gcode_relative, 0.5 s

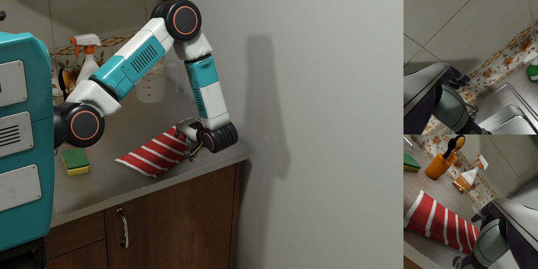R 185 -560 83, 41 -9 -91, 91 5 41, 45, tips 15 3 122, 15 91 122, 6 36 87, -9 32 78, -18 32 70. L 563 -97 309, 0 0 -100, -100 0 0, 93, tips 15 10 122, 21 -103 119, 4 -105 123, -13 -106 119, -28 -102 98. Camera -1085 204 1086, 70 -46 -54, -53 -85 3

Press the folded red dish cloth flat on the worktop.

T1 G91 G1 X-18.8 Y-34.0 Z4.7 A-2.6 B1.5 C-3.5 S64.4
T1 M100 (thumb) -0.1 -14.5 0.1
T1 M100 (index) 0.0 12.3 -2.9
